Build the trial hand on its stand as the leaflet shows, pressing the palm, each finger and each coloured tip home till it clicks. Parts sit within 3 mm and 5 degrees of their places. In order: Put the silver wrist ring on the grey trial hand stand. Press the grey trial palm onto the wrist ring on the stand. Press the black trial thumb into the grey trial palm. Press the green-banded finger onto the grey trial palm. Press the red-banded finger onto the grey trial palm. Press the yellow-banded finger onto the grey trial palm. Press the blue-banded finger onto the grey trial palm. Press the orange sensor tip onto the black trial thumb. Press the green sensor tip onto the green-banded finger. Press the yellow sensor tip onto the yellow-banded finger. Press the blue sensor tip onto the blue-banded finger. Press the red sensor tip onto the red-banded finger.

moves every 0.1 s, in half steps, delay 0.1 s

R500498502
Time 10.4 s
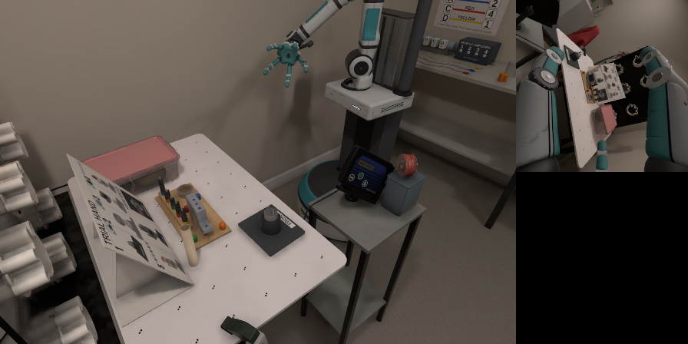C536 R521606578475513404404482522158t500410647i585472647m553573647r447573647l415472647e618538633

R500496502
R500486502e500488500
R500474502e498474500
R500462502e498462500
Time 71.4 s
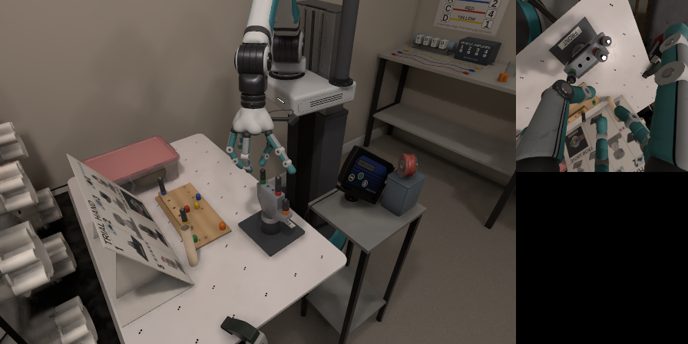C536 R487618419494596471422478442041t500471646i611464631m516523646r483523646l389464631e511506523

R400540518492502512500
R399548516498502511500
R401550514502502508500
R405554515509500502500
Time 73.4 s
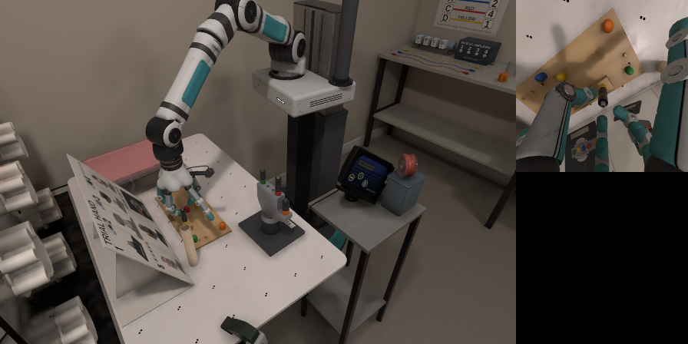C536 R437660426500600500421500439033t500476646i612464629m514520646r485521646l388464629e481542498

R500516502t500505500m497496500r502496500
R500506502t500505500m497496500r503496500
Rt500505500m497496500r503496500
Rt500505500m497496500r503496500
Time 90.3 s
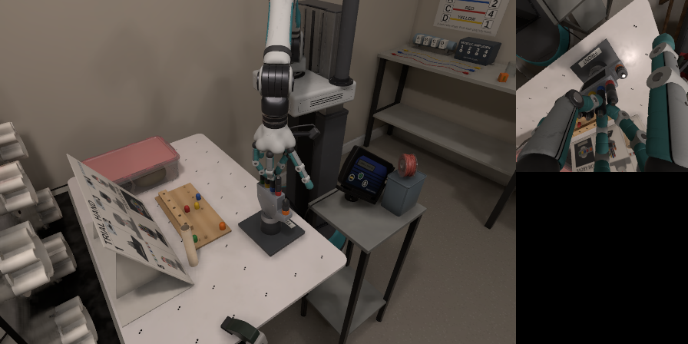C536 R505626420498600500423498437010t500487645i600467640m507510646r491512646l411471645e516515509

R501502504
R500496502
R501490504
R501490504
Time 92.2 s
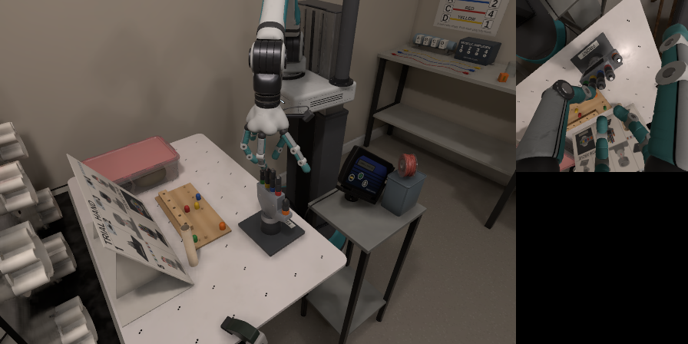C536 R497614421496599491421491439042t500470647i609464632m517523646r483524646l393466634e515508518

R415546515467504507500l495498496
R417562513471506508500i502499499l497499498
R420576510485508505500
R428582508502508502500l498499498
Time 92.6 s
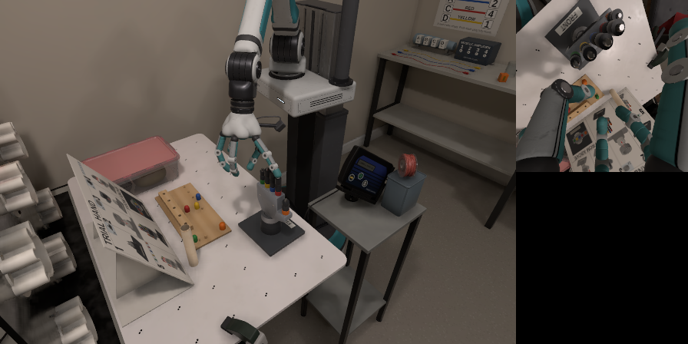C536 R479626422491596472420476446044t500470647i613463629m517524647r482524647l389464631e509508520

R438586506519506494500
R448586506529506490500l499500499
R458592504532506487500
R470598504530506488500
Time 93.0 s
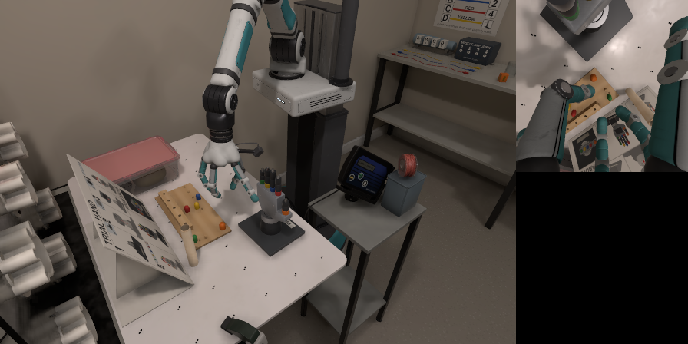C536 R467646423497600491416492446044t500470647i613463629m517524647r482524647l387464629e499522505

R482602504519504492500
R493600504
R501582504500500500500
R503558504
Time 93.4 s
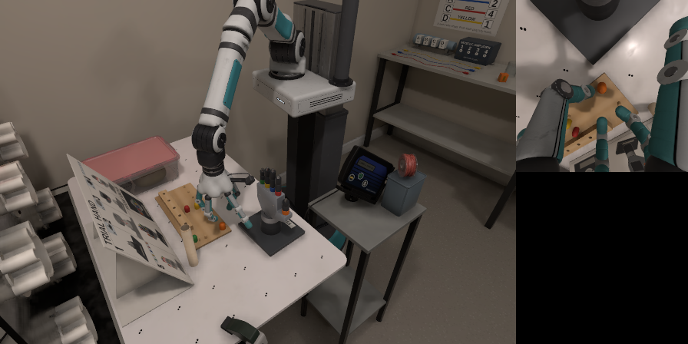C536 R465667424500600500415501447044t500470647i613463629m517524647r482524647l387464629e494536495

R500528502
R500508502
hold
hold
R502504502t500504500m498497500r502497500
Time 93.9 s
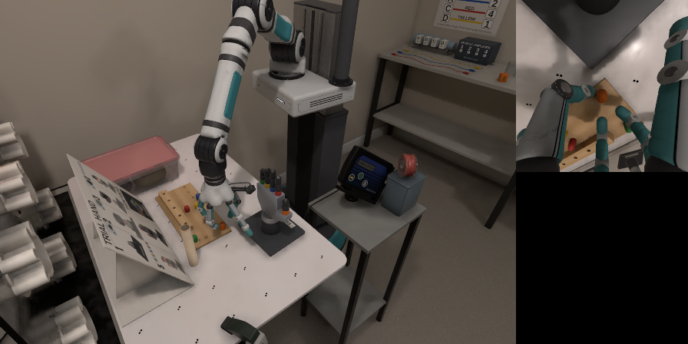C536 R465671424500600500415500447044t500470647i613463629m517524647r482524647l387464629e493539494

R502512502500502502500t500505500m497496500r503496500
R500520502t500505500m497496500r503496500
R500522502500500500500t500505500m497496500r503496500
R500520502t500505500m497496500r503496500
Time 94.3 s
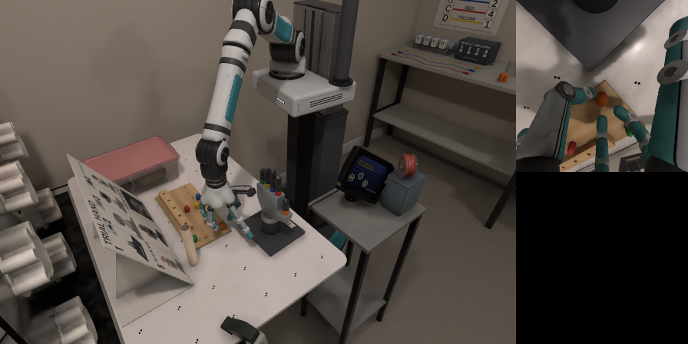C536 R465675424499600500415500448035t500475647i613463629m515520647r485521647l387464629e493542492

R500514502t500505500m497496500r503496500
Rt500505500m497495500r503496500
Rt500505500m497495500r503496500
Rt500505500m497495500r503495500
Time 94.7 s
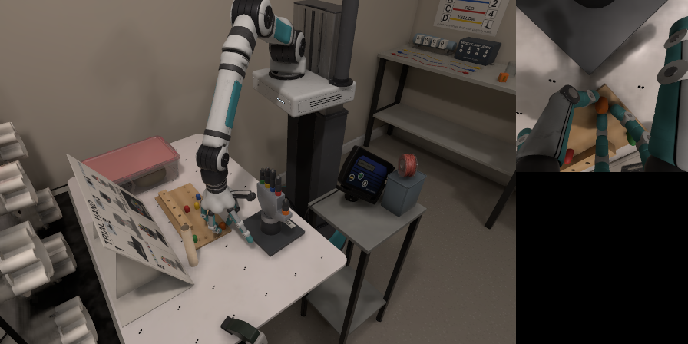C536 R465677424500600500415500448024t500481647i613463629m512516647r488517647l387464629e493543491

Rt500506500m496495500r503495500
Rt500506500m496495500r504495500
Rt500504498m497497498r503497498
Rt500510493i498501502m494492494r506493494l504501503
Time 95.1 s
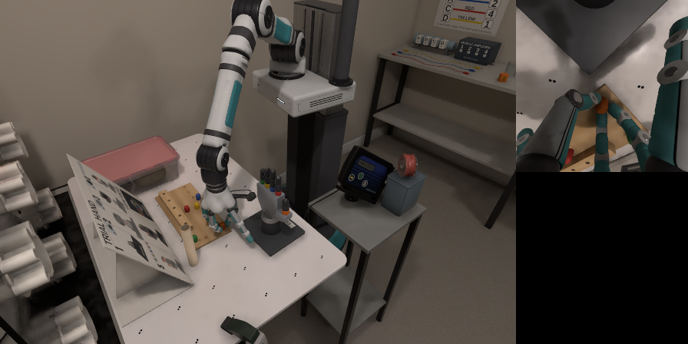C536 R465677424500600500415500448016t500484648i613463629m510513648r490514648l387464629e493543492

Rt500516489i495502505m491488490r509488490l506502505
R500494502t500517489i494502505m490487490r510487490l506502505
R500472502i494502505l506502505
R500444502i494502505l506502505
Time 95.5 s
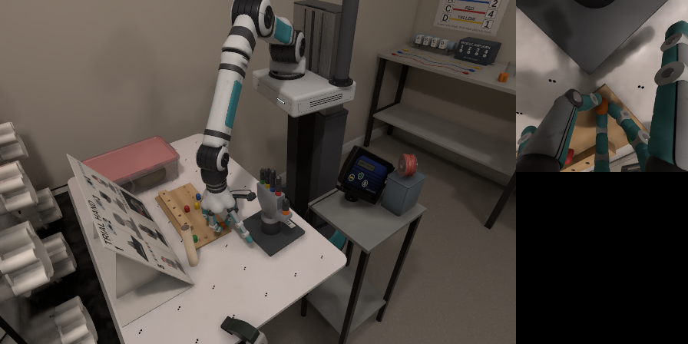C536 R465677424500600500415500448014t500486646i608465634m509511647r490513646l393465634e493542492

R500414502i494502505l506502505
R503396504498500500500i494502505l506502504
R507386503495498503500l506502504
R513388502489496504500l506502504
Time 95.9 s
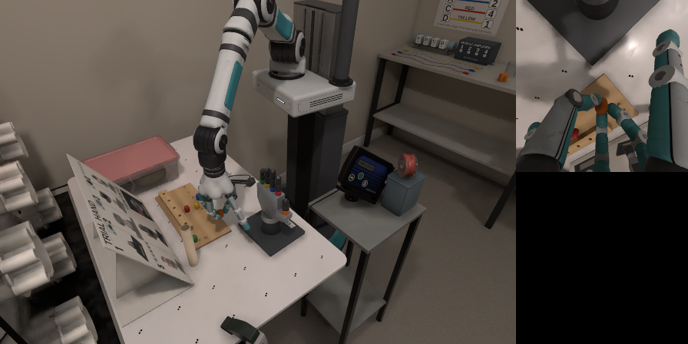C536 R465658424499600499415499448014t500486646i601467639m509511647r490513646l400468639e496529500

R522398498477496509500l507502504
R534408495470494512500
R547414493465494511500
R559418490469492508500l503501501
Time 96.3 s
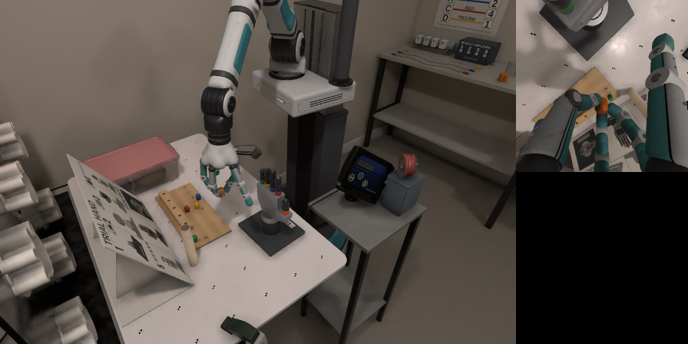C536 R471637422492598481418483446014t500486646i600467640m509511647r490513646l407470643e505513514

R571424486478490504500
R582428480492490502500l503501501
R589436476509492496500
R591446474523492491500
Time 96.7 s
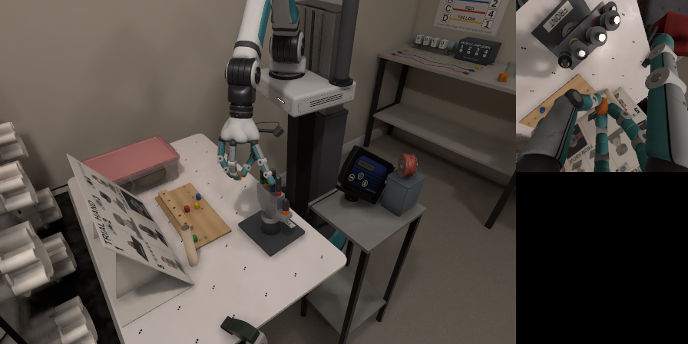C536 R487621418491595469422474443014t500486646i600467640m509511647r490513646l410471645e513507521

R586460473531492490500
R582476473535492491500
R579500476533494493500
R571526480528496496500
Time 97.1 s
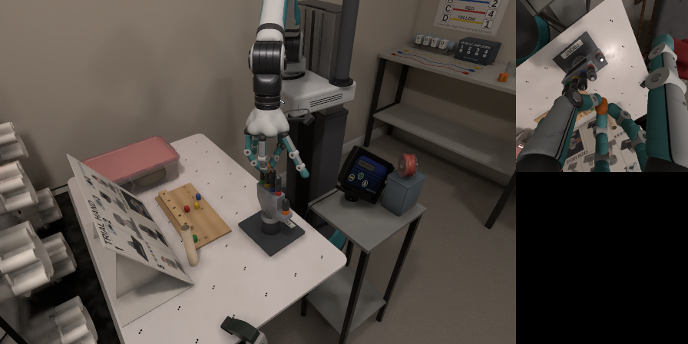C536 R505614412498600490424493435014t500486646i600467640m509511647r490513646l411471645e517514510

R545560489516496497500
R518582498
R501578504
R499558504
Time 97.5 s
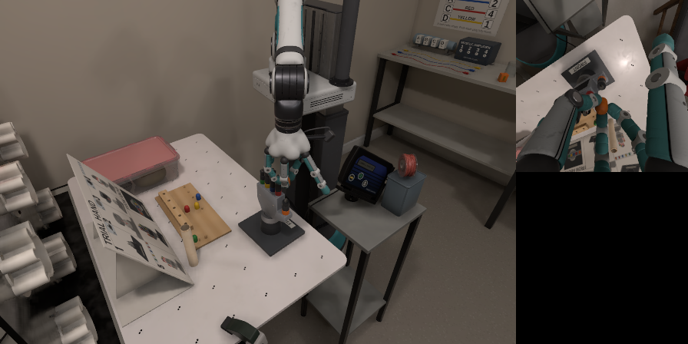C536 R513628410500600501425501433014t500486646i600467640m509511647r490513646l411471645e519521501

R501532504
hold
hold
hold
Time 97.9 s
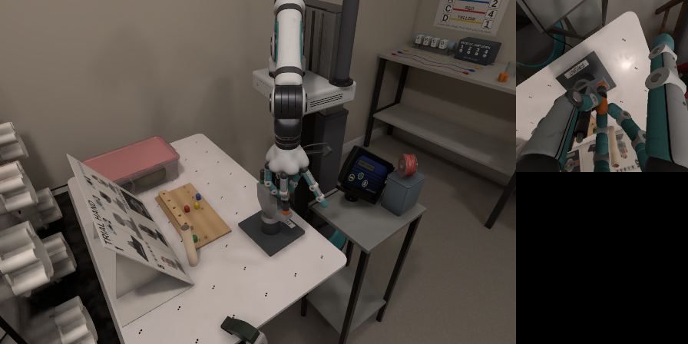C536 R513634410500600500425500433014t500486646i600467640m509511647r490513646l411471645e519523500

R500500502497500505500
R500504502495500505500
R501506504
R501506504498500502500
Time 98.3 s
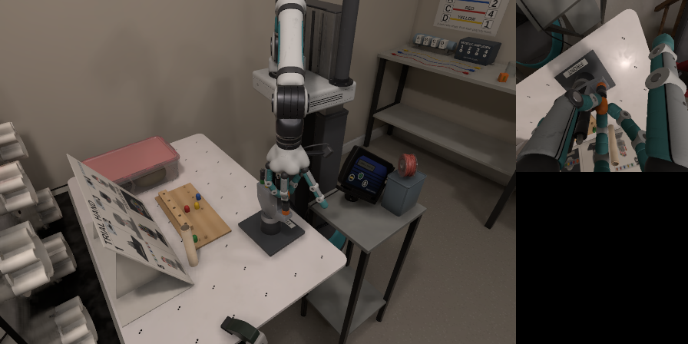C536 R513635410498600498425497434014t500486646i600467640m509511647r490513646l411471645e519522500

R500508502m489488491
R500508502
hold
hold
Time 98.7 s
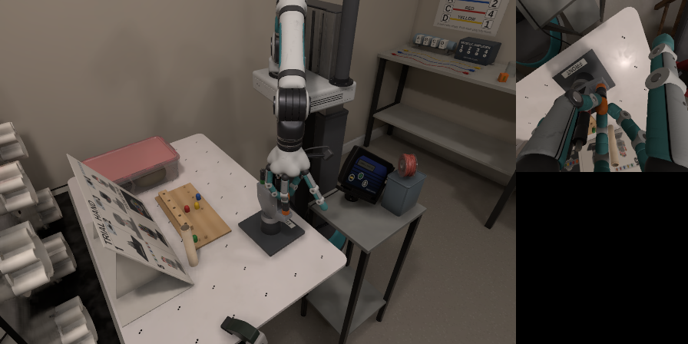C536 R513636410497600498425497434014t500486646i600467640m509512647r490513646l411471645e519523500

hold
R500508502
R500514502
R499516504
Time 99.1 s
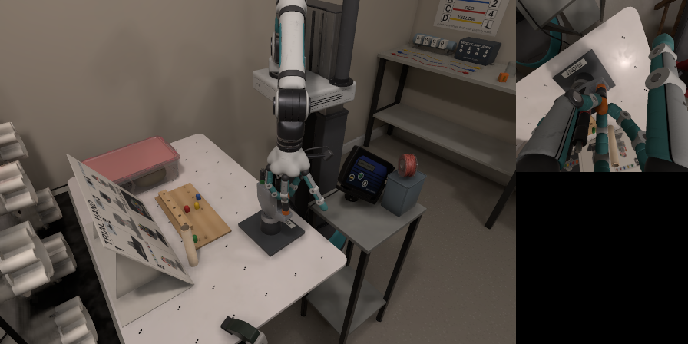C536 R513637410497600498425497434014t500486646i600467640m509512647r490513646l411471645e519523500

R499520504
hold
hold
R498502502
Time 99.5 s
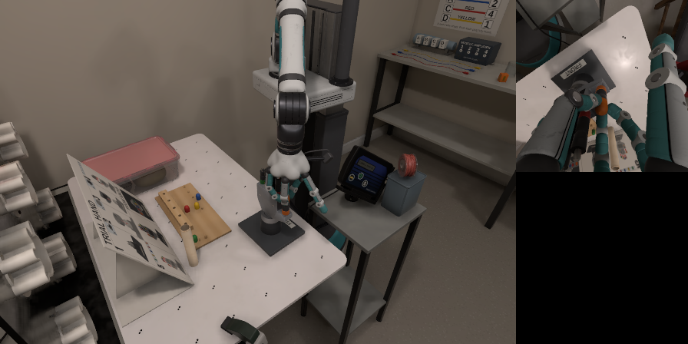C536 R513638410497600498425496434014t500486646i600467640m509511646r490513646l411471645e519524499

R498496502
R498496502
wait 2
Rt500508496m494494496r505494496
Rt500501500m499500500r500499500
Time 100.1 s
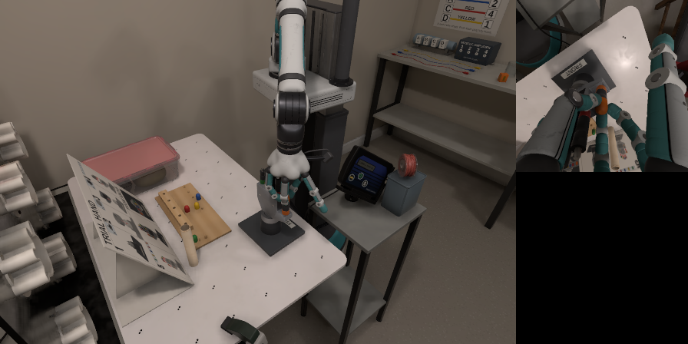C536 R513638410497600498425497434016t500484647i600467640m509512647r490513647l411471645e519523499

Rt500499500m500501500r500501500
Rm500501500r500501500
R501498504t500500499m500501499r500501499
R501492504t500500499m500501499r499501499
R500472502t500496499i501500499m503504499r497504499l498499499
R498446502498498500500t500490499i506498495m506509499r495507500l489496494
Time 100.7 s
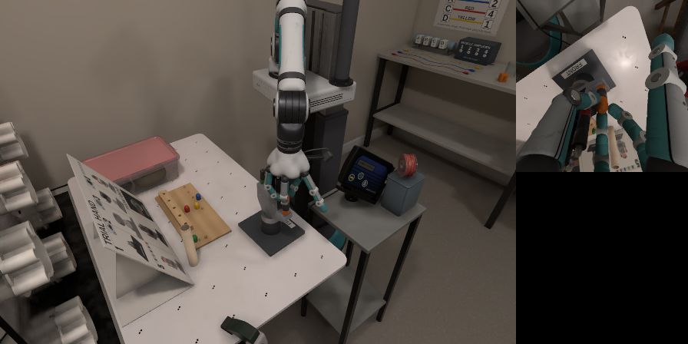C536 R513636410497600498425497434020t500483646i600468640m510514646r489515646l410471645e519522500

R493422504490494500500t500489500m507510500r494508501l484495491
R483412505480488502500t500492501i509497493m505507501r496506501l485495490
R467422507472486504500i509497493l488496491
R455440507469486506500i507498494l491497493
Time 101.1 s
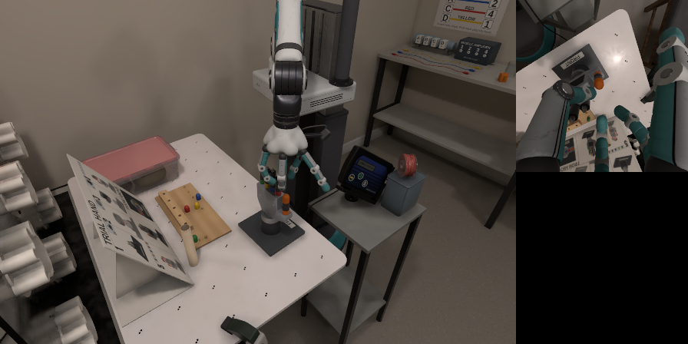C536 R509619410496599485431486429040t500472646i609465633m517523647r483522647l394466635e518513512

R440462508469484510500
R428478506470482512500i502499497l496499497
R415494505478480515500i503499497
R403508505489478516500
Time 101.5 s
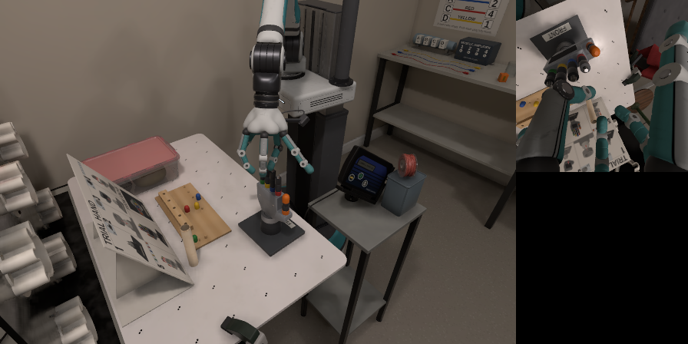C536 R494614410492593464442466426041t500471647i610464632m517523647r483523647l387463629e515507521

R399522504500476518500i502499498
R399534504504474518500i503499497
R401542506505474517500
R405548505507476515500
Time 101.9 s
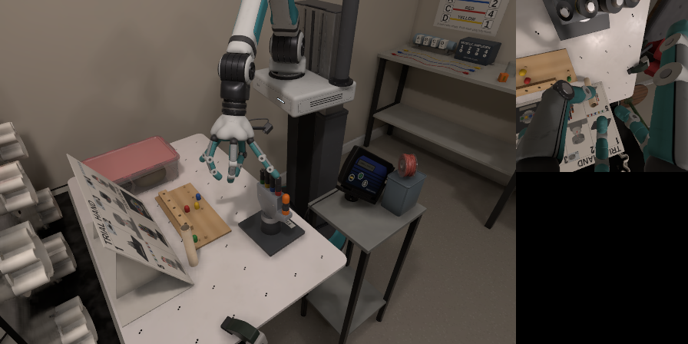C536 R472621411488592463462462416041t500471647i611464631m517523647r483523647l388464630e507510517

R417550504516478509500
R429550502525480503500
R439546502530482496500
R447546502533486491500
